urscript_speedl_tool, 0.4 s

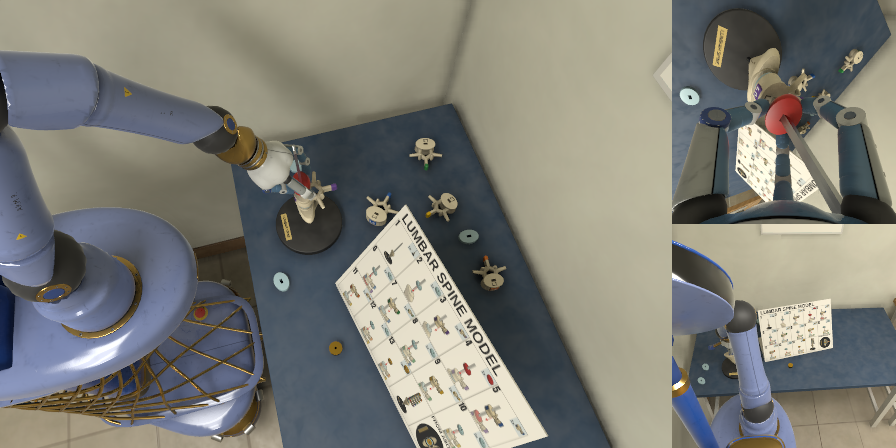R -96 799 460, 45 88 12, 87 -47 16, 40, tips 0 -27 146, 25 14 147, -25 12 146. Base. Camera 1001, -3 91 42, 100 3 0

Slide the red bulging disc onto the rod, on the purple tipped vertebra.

speedl(in_tool([-0.001, -0.013, 0.022, 0.01, 0.01, -0.02]), a=5)
rq_move(184)
set_thumb([0.000, -0.018, 0.007])
set_index([0.012, 0.013, 0.006])
set_middle([-0.015, 0.006, 0.004])
set_base([0.000, 0.000, 0.000])
